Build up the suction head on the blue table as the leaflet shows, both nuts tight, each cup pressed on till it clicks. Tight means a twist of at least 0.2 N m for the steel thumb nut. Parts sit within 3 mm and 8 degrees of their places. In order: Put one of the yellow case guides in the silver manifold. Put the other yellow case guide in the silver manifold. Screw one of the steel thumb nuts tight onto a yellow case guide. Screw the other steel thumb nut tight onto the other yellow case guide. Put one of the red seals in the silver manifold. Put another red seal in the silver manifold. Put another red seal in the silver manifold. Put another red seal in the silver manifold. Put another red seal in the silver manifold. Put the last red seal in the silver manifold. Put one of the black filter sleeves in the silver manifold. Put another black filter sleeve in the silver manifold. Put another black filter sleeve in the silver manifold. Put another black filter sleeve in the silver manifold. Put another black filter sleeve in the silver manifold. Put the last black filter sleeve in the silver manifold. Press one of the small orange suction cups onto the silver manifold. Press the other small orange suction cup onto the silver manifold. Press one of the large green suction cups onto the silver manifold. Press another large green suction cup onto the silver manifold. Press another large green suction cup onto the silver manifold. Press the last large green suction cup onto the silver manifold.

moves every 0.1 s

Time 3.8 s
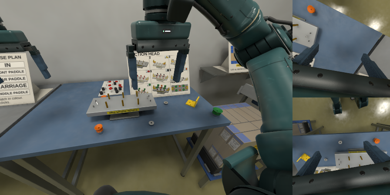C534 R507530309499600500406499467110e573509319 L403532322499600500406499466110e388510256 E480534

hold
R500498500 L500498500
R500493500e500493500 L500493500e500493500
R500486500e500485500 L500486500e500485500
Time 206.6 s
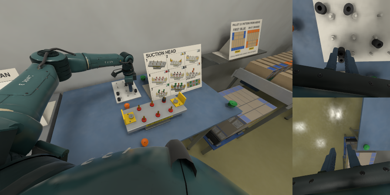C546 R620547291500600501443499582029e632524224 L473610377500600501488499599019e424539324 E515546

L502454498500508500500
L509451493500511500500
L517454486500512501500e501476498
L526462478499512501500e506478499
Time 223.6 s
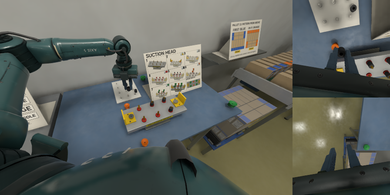C546 R620547291500600501443499582029e632524224 L478586351501600500600499496018e409527317 E515546

L538490468
L539491467
L539494468
L540497468
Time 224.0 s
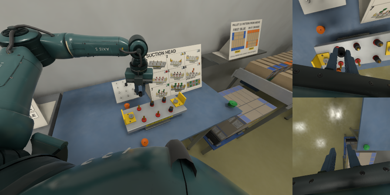C546 R620547291500600501443499582029e632524224 L495583336501600500600499496018e419525322 E515546

L540500468
L540504467
L537508469e537496506
L527513478e529500504
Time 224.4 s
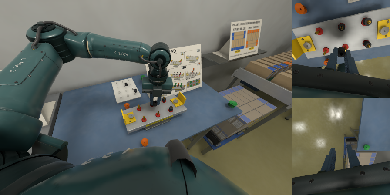C546 R620547291500600501443499582029e632524224 L511585322501600500600499496018e435523325 E515546

L516516487
L507515494
L502510498
L500505500
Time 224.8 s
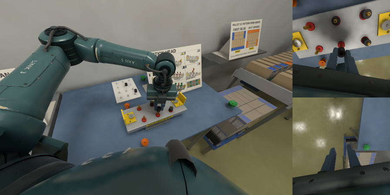C546 R620547291500600501443499582029e632524224 L514591320501600499600499496018e440525326 E515546

hold
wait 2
L500500500
L501501500
L501503500
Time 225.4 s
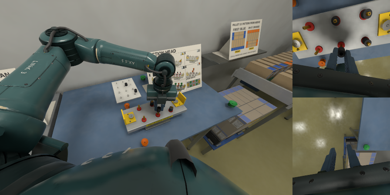C546 R620547291500600501443499582029e632524224 L515591320501600499600499496018e440526326 E515546

L500505500
L500506500
L500505500
L500503500
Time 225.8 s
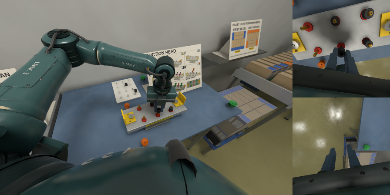C546 R620547291500600501443499582029e632524224 L514594320501600499600499496018e440527326 E515546

hold
hold
hold
L500507500
L500514500
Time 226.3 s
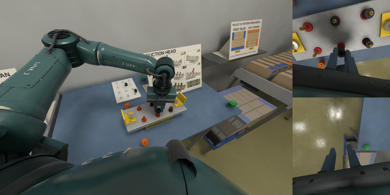C546 R620547291500600501443499582029e632524224 L514595320501600499600499496018e441528327 E515546

L500514500
L500510500
L500506500
L501503500500500500515
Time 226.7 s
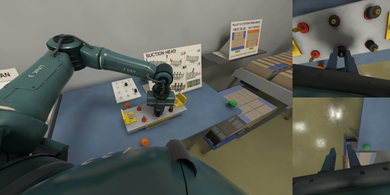C546 R620547291500600501443499582029e632524224 L514600320501600499600499496018e441530327 E515546

L501501500500500500511
hold
hold
hold
hold
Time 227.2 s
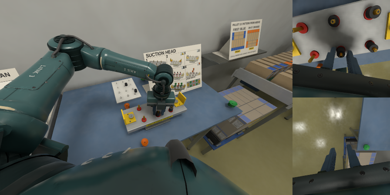C546 R620547291500600501443499582029e632524224 L515600320501600499600499496029e441530327 E515546

L500489501501501500500
L499478502502501500500
L494473510504502499500
L487473520507502499505
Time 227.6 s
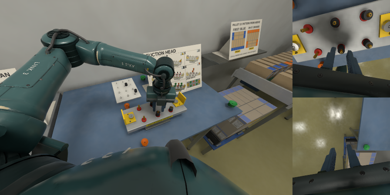C546 R620547291500600501443499582029e632524224 L514592322502600503600498494029e439526326 E515546

L477484532509503499500
L470497541510504498500
L468506545511504498497
L468511545511503499500e468504492
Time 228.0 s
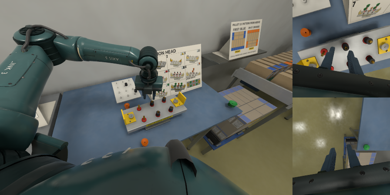C546 R620547291500600501443499582029e632524224 L504588336505599515599497489034e425525324 E515546

L468514545511503499500e470505491
L469515545511503499500
L469517545511503499500
L471519544511504499500
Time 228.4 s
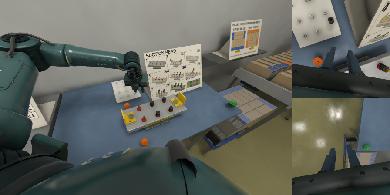C546 R620547291500600501443499582029e632524224 L488596358508594533599498483031e414529320 E515546

L476523543511503499500
L481526541511503499500
L490524531509502499500
L497519519506501499500
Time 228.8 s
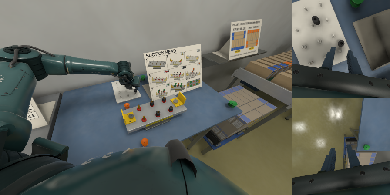C546 R620547291500600501443499582029e632524224 L480606375511588546598499478031e410535318 E515546

L502511508
L501504502501501500500
L501500500
hold
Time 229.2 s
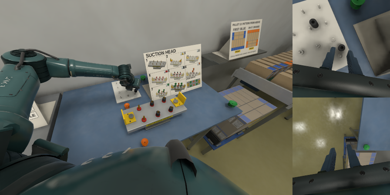C546 R620547291500600501443499582029e632524224 L480609377512587548597499477031e410537319 E515546

hold
hold
L501507504e504500502
L502514508e509503504
L502515508
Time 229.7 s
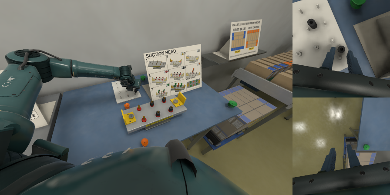C546 R620547291500600501443499582029e632524224 L481611379512587548597499477031e413538320 E515546

L501511506
L501506503
L501503502
hold
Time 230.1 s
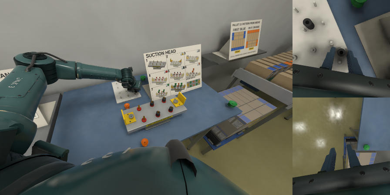C546 R620547291500600501443499582029e632524224 L481615381512587548597499477031e414540321 E515546

hold
L500500500500499500469
hold
hold
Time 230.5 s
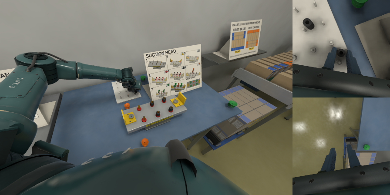C546 R620547291500600501443499582029e632524224 L481616381511587548598499478021e414540321 E515546

hold
hold
hold
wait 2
L500489499
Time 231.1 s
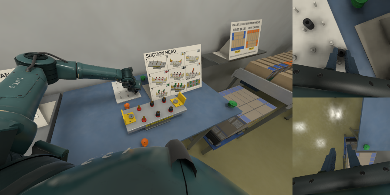C546 R620547291500600501443499582029e632524224 L481616381511587548598499478019e414540321 E515546

L500478497500499500500
L501467491500496500500
L503460482500493500500
L505461471499492500500e494480496
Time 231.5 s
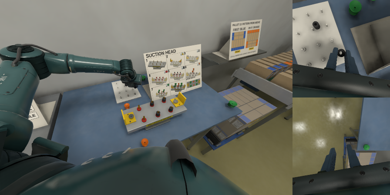C546 R620547291500600501443499582029e632524224 L482600375508587549599499485019e412534319 E515546

L506467462499492500500e498480497
L508472456499492501500
L509477452499491501500
L510482450499491500500
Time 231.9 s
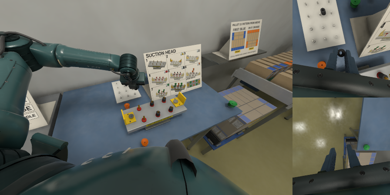C546 R620547291500600501443499582029e632524224 L485588355502587549600499498019e411527319 E515546

L510486449500492500500
L510492449500492500500e519489506
L510499451500492500500
L508506463500493501500
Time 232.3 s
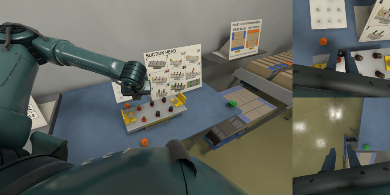C546 R620547291500600501443499582029e632524224 L489585334496587550600499509019e418523321 E515546

L505512476499495501500
L502513488
L501510496
L500506499
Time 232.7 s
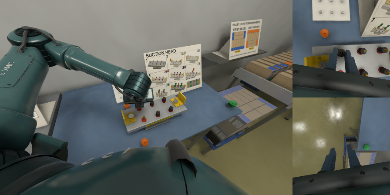C546 R620547291500600501443499582029e632524224 L490590330494587549599500513019e424525323 E515546

hold
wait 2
L500501501
L500502501
L500503500
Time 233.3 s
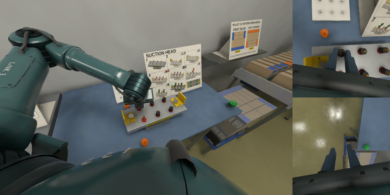C546 R620547291500600501443499582029e632524224 L490590330494587549599500512019e424525323 E515546

L500505500
L500506500
L500505500
L500503500
